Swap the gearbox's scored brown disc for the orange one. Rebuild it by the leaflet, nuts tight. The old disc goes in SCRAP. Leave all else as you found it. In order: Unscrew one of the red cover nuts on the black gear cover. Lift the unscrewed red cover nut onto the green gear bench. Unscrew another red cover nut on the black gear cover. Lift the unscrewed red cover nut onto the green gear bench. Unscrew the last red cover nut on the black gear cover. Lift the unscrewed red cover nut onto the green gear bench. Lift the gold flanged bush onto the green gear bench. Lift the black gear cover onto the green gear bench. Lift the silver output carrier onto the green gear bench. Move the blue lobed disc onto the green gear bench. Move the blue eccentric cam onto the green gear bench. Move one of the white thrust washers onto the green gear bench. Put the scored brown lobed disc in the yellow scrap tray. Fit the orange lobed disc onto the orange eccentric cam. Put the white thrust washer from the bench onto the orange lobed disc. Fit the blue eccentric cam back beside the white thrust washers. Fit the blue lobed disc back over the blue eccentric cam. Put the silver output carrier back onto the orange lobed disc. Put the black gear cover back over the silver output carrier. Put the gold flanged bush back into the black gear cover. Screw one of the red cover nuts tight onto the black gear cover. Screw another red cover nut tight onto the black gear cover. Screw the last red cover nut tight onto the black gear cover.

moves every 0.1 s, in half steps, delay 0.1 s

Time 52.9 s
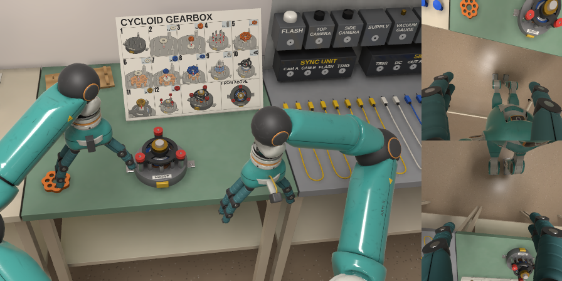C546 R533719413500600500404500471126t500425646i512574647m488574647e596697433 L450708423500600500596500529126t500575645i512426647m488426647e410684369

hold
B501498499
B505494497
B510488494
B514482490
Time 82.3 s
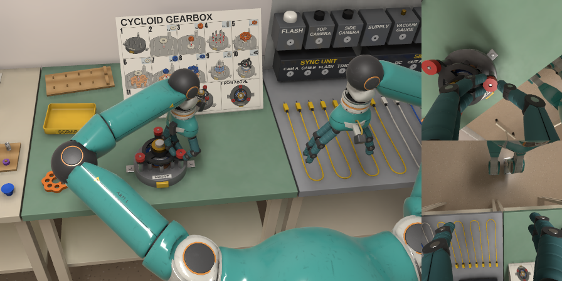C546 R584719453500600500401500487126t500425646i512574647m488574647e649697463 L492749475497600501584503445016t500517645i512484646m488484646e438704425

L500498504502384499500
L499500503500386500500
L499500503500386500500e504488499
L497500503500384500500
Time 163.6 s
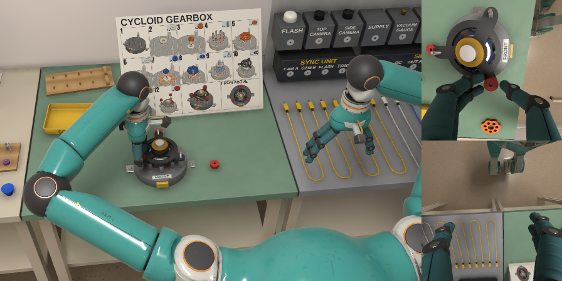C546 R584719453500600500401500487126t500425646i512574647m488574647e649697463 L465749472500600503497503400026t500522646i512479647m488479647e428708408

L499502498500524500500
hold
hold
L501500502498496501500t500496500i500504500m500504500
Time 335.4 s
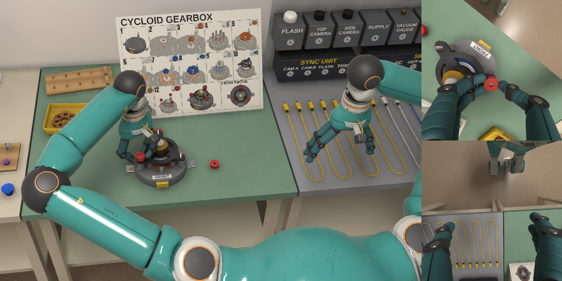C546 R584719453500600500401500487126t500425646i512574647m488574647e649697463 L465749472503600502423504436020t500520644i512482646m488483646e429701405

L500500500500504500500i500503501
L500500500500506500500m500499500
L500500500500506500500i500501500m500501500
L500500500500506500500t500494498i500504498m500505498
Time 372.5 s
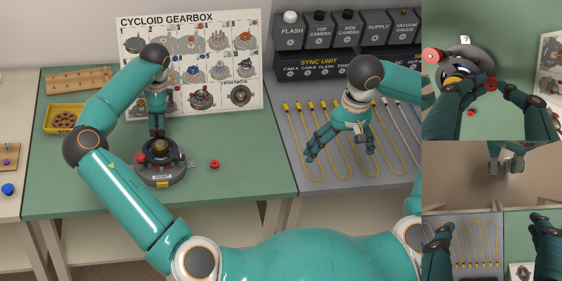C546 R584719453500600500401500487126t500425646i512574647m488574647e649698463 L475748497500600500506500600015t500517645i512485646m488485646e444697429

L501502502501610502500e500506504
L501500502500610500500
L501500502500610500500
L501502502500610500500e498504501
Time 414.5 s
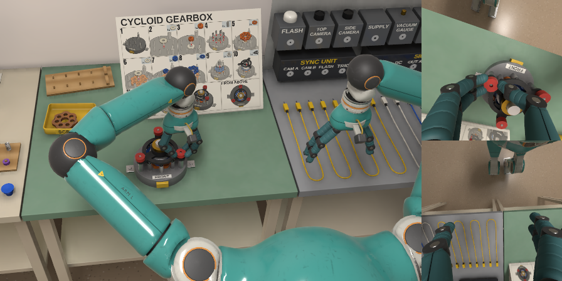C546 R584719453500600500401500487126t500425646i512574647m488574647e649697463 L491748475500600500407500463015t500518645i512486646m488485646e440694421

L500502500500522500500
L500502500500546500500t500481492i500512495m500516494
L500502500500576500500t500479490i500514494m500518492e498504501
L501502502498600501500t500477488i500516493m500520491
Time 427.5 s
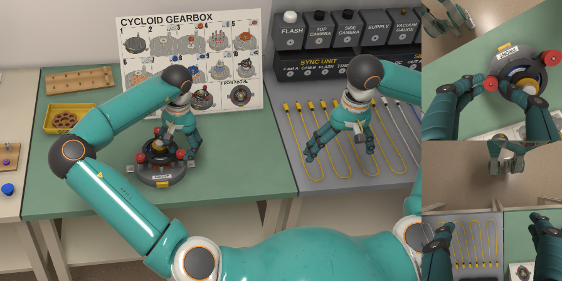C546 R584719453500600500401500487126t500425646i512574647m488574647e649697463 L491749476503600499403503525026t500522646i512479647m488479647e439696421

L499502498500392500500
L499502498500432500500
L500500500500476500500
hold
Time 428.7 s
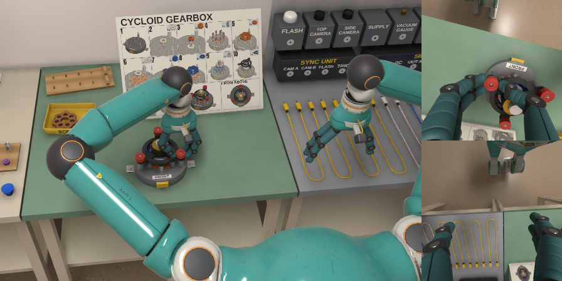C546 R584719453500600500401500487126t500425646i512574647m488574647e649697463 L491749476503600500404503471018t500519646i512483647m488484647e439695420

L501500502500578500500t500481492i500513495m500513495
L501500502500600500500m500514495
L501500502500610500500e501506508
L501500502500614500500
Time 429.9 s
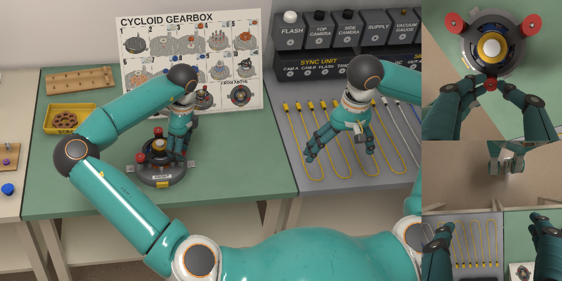C546 R584719453500600500401500487126t500425646i512574647m488574647e649697463 L492749476499600496550504587016t500517646i512484647m488484647e440700425

L502500499500616500500e498506501
L501500497500616500500
L501500497500616500500
L499500498500616500500
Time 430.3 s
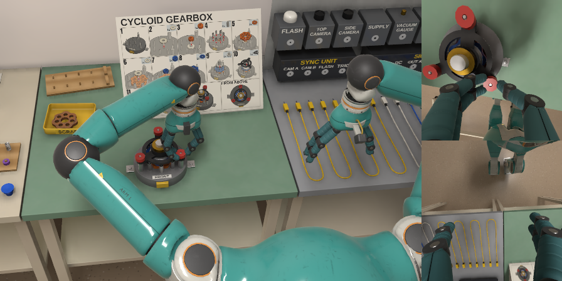C546 R584719453500600500401500487126t500425646i512574647m488574647e649698463 L492749476497600499599504516016t500517646i512484647m488484647e440701426

L499500498500618500500e494506496
L499500498500618500500
L497500499500616500500
L497500499500616500500e493506494
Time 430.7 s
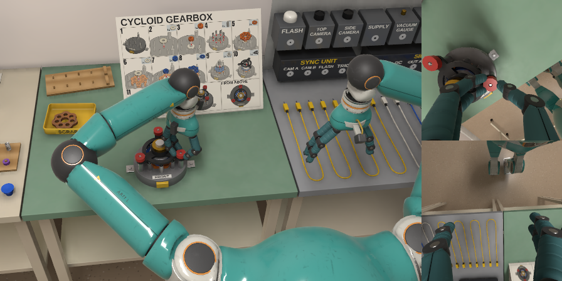C546 R584719453500600500401500487126t500425646i512574647m488574647e649697463 L492749475497600502575503434016t500517646i512484647m488484647e438704425

L498500501500616500500
L498500501500616500500
L498500501500616500500
L498500501500616500500e497506499
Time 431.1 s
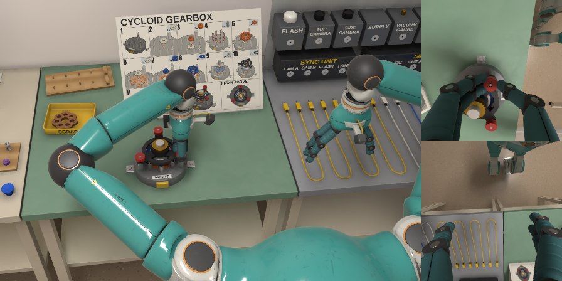C546 R584719453500600500401500487126t500425646i512574647m488574647e649697463 L491749475500600503496503400016t500517646i512484647m488484647e437706424

L499500503500608500500
L499500503500568500500
L501500502500524500500
hold
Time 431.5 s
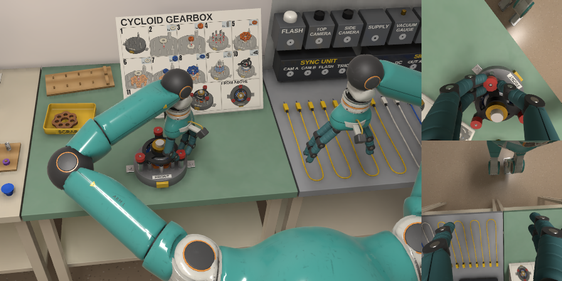C546 R584719453500600500401500487126t500425646i512574647m488574647e649697463 L491749475503600502438504422016t500517646i512484647m488484647e436708424

hold
L501498502500496500500t500491497i500507498m500507498
L501498502500486500500t500501500i500501500m500501500
L502498499500452500500t500502500i500498500m500499500
L502498499500416500500t500502500i500497500m500497500
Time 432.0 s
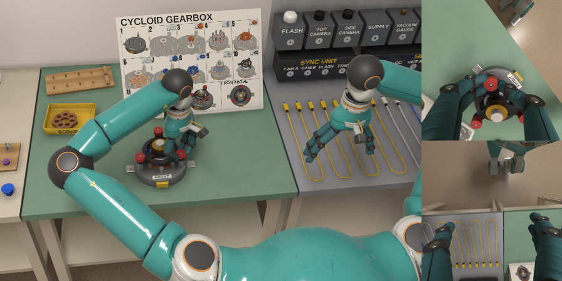C546 R584719453500600500401500487126t500425646i512574647m488574647e649697463 L491749475502600503441503419017t500518646i512484647m488484647e436708424

L502498499500394500500t500503500i500496500m500496500e504486499
L502500499500386500500i500496500m500496500
L502500499500384500500i500498500
L503500501500384500500t500501499m500498499e508488503
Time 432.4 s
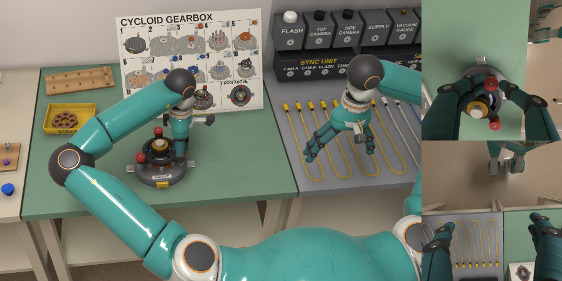C546 R584719453500600500401500487126t500425646i512574647m488574647e649697463 L491749475499600503522503403025t500522646i512479647m488480648e437705425

L503500501500382500500
L503500501500382500500
L501500502500384500500e504488500
L501500502500384500500
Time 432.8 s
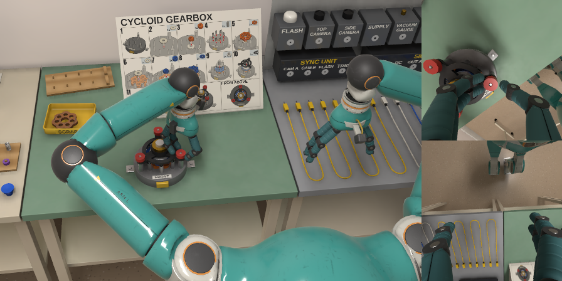C546 R584719453500600500401500487126t500425646i512574647m488574647e649698463 L492749476497600501584503446026t500522645i512479647m488478647e438704426

L501500502500382500500
L499500503502382499500m500501500
L499500503502382499500e503488497
L499500503500384500500
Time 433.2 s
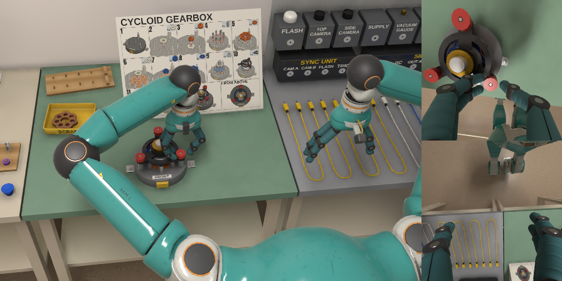C546 R584719453500600500401500487126t500425646i512574647m488574647e649697463 L492749476497600499595504532026t500522645i512479647m488478647e440702426

L499500503500384500500
L498500501500382500500e500490494
L498500501500382500500
L497500499500384500500
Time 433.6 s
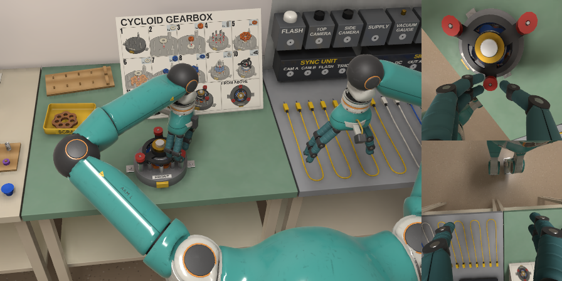C546 R584719453500600500401500487126t500425646i512574647m488574647e649697463 L492749476499600496535504594026t500522645i512479647m488479646e440699425

L497500499500384500500e498490488
L497500499500382500500
L497498499500382500500
L497500499500384500500
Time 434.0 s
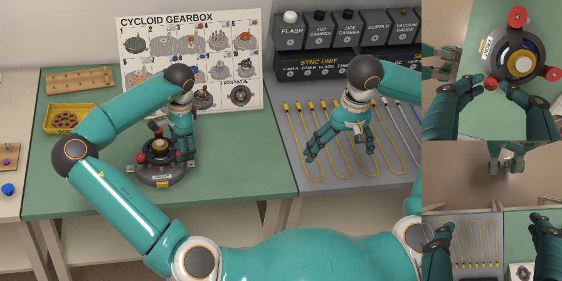C546 R584719453500600500401500487126t500425646i512574647m488574647e649698463 L491749476502600496449504586026t500522645i512479647m488479646e440697423

L499502498500384500500e497488486
L499502498500384500500
L501500497500384500500
L501500497500390500500
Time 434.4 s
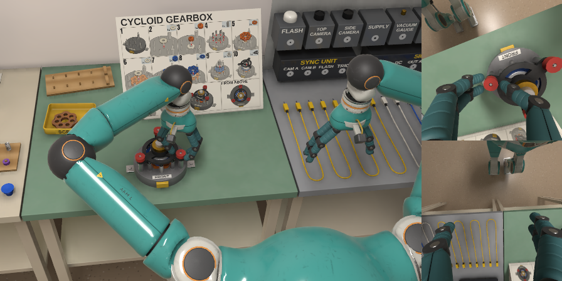C546 R584719453500600500401500487126t500425646i512574647m488574647e649698463 L491749476503600499401503515026t500522645i512479647m488479646e439696421

L500500500500432500500
L500500500500476500500
hold
hold
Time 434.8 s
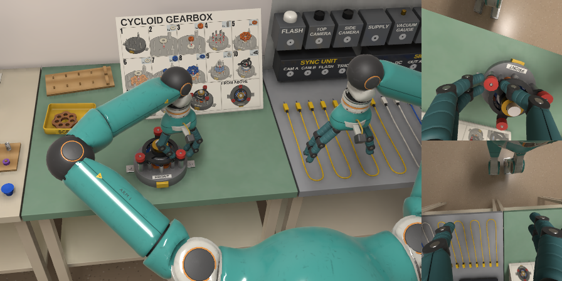C546 R584719453500600500401500487126t500425646i512574647m488574647e649698463 L491749476503600501407503463026t500522645i512479647m488479646e439695420

L500500500500504500500t500496500i500505500m500504500
L500502500500506500500m500505500
L500502500500508500500t500496500i500505500
L500500500500508500500t500501500i500506500m500505500e501494497
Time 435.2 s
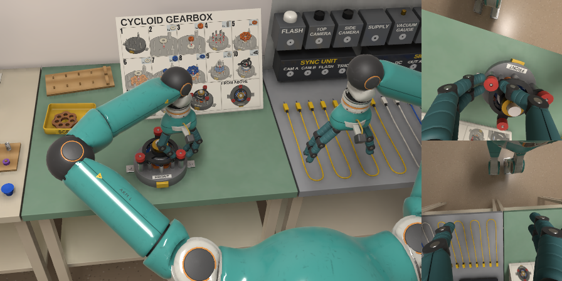C546 R584719453500600500401500487126t500425646i512574647m488574647e649698463 L491749476503600500407503465021t500520645i512482647m488482647e439695420

L500500500500510500500t500499500i500501500m500501500
L500500500500518500500t500494498i500505498m500504498
L498500501500546500500t500486495i500509496m500508497
L499500503500578500500t500485494i500511495m500510496
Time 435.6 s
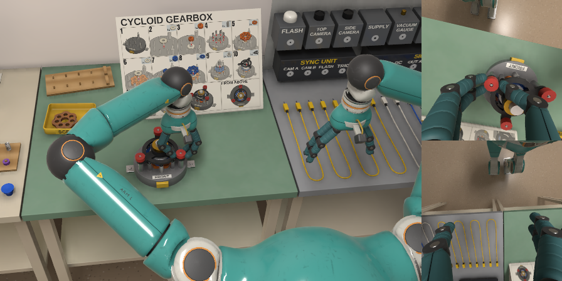C546 R584719453500600500401500487126t500425646i512574647m488574647e649697463 L491749476503600500404503474019t500520646i512483647m488484647e439695420

L499500503500600500500t500489496i500508497m500508497
L501500504500610500500i500508497e504504509
L501500504500614500500t500489496i500509497m500509497
L501498502500616500500t500487495i500511496m500510496
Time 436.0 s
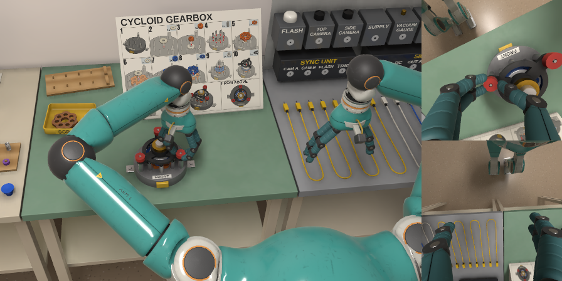C546 R584719453500600500401500487126t500425646i512574647m488574647e649697463 L491749476503600498409504542017t500518645i512484647m488484646e439696422

L503500501500618500500t500485494i500512495m500511496
L503500501500616500500e503504507
L503498501500616500500
L503498501500616500500
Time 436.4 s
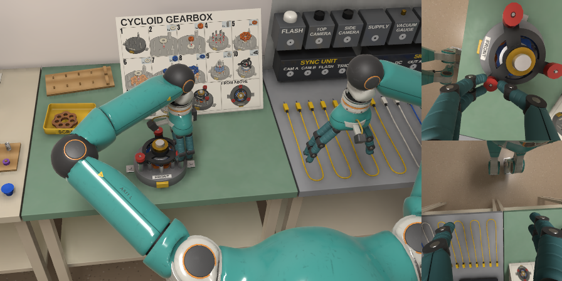C546 R584719453500600500401500487126t500425646i512574647m488574647e649697463 L491749476501600496475504597016t500518645i512484646m488484646e440698424

L503500501500616500500
L502500499500616500500e501504504
L502498499500616500500
L502498499500618500500
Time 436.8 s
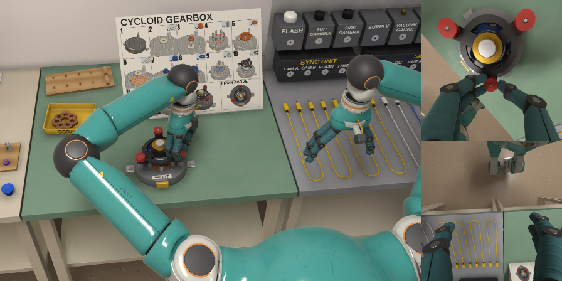C546 R584719453500600500401500487126t500425646i512574647m488574647e649698463 L492749476498600497559504581016t500517645i512484646m488484646e440700426

L501500497500618500500
L501500497500616500500e495506498
L501498497500616500500
L499498498500616500500
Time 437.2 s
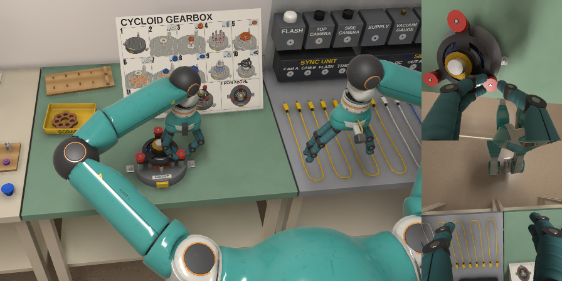C546 R584719453500600500401500487126t500425646i512574647m488574647e649697463 L492749476497600499600504505016t500517645i512485646m488484646e439702426

L499500498500616500500e493506494
L499500498500616500500
L497498499500616500500
L497498499500616500500
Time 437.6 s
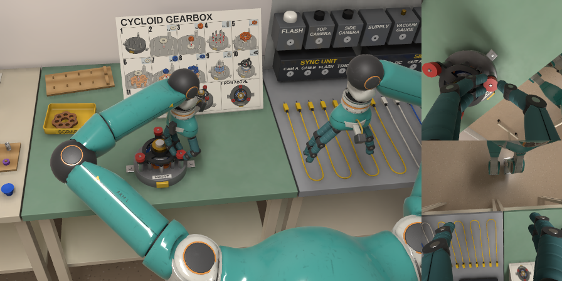C546 R584719453500600500401500487126t500425646i512574647m488574647e649697463 L492749475498600502567503426016t500517645i512485646m488484646e438704425

L498500501500616500500e493506494
L498500501500616500500
L498498501500618500500
L496500501500610500500
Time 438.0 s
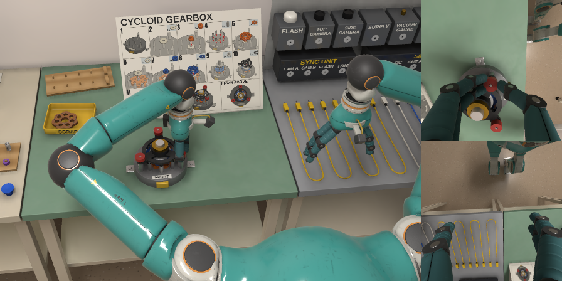C546 R584719453500600500401500487126t500425646i512574647m488574647e649697463 L491749475501600503486503401016t500517645i512485646m488484646e436706424

L498500501501568502500
hold
hold
hold
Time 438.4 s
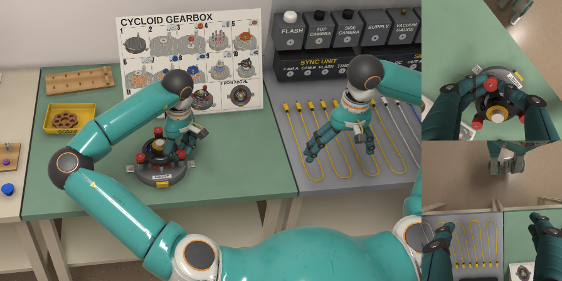C546 R584719453500600500401500487126t500425646i512574647m488574647e649697463 L491749475502600503438503422016t500517645i512485646m488484646e436708425

L501498502500496500500t500493497i500506498m500506498
L501498502500486500500t500501500i500501500m500501500
L500498500499452498500t500501500i500498500m500498500e500490496
L500498500500418500500t500502500i500497500m500497500
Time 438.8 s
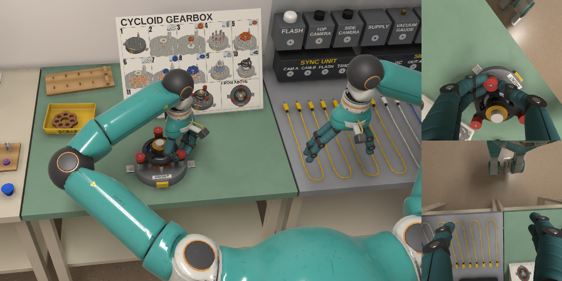C546 R584719453500600500401500487126t500425646i512574647m488574647e649697463 L491749475502600503442503419017t500519645i512484646m488484646e436708425

L502498499500400500500t500502500i500497500m500497500
L502500499500392500500e504488500
L502500499500390500500
L503498501500390500500i500498500m500499500
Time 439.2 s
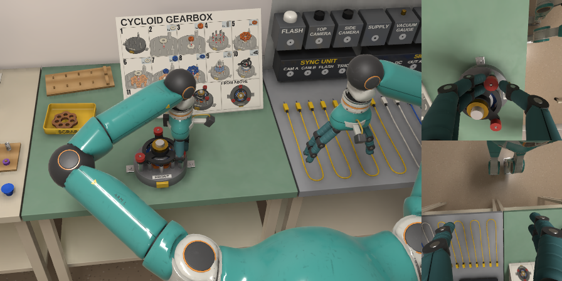C546 R584719453500600500401500487126t500425646i512574647m488574647e649697463 L491749475500600503509503400023t500521645i512481646m488481647e437706425

L503500501500390500500m500499500e508488503
L503500501500390500500m500499500
L501500502500392500500i500499500m500499500
L501500502500392500500t500501500
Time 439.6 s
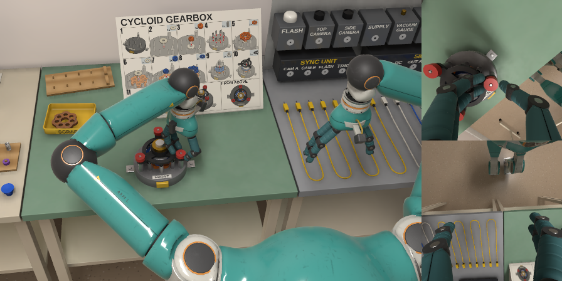C546 R584719453500600500401500487126t500425646i512574647m488574647e649697463 L492749476497600501586503448025t500522645i512480646m488480647e439703426

L501500502502390499500e504490500
L501500502502390499500
L498500501500390500500e503488497
L499500503500390500500
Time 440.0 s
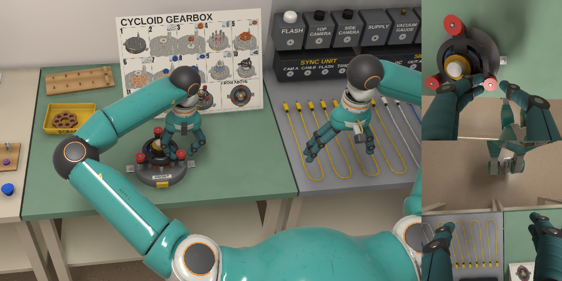C546 R584719453500600500401500487126t500425646i512574647m488574647e649697463 L492749476497600499598503519026t500522645i512479646m488479647e439702426

L499500503500390500500
L498500501500392500500e500490494
L498500501500392500500
L498500501500390500500
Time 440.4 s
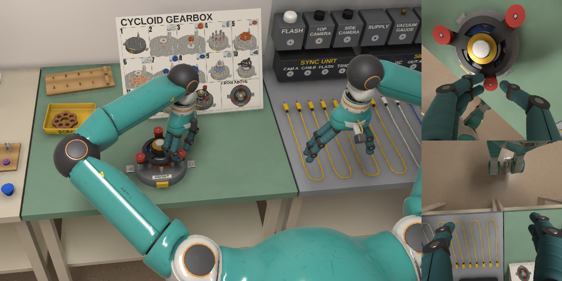C546 R584719453500600500401500487126t500425646i512574647m488574647e649697463 L492749476498600497552504585026t500522645i512479646m488479647e440700426

L498500501500390500500
L498500501500390500500e499490492
L497500499500390500500
L497500499500390500500
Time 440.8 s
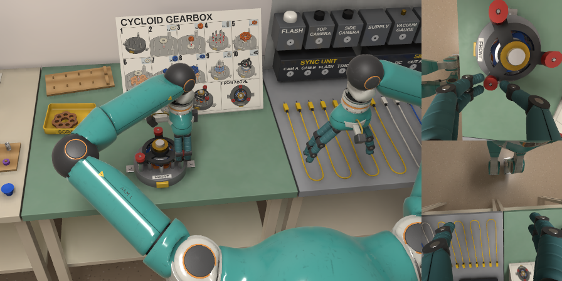C546 R584719453500600500401500487126t500425646i512574647m488574647e649697463 L491749476501600496472504596026t500522645i512479646m488479647e440698424

L499500498500392500500e495492487
L499500498500392500500
L499500498500390500500
L499502498500398500500e498490488
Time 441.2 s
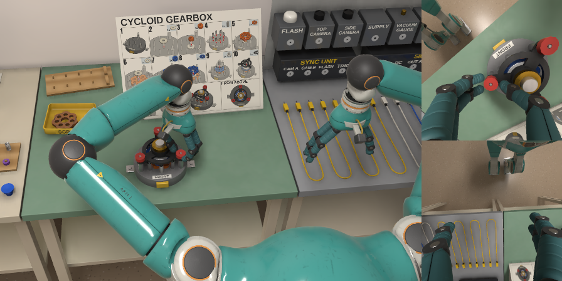C546 R584719453500600500401500487126t500425646i512574647m488574647e649697463 L491749476503600498410504544026t500522645i512479646m488479647e439697422

L499502498500436500500
hold
hold
hold
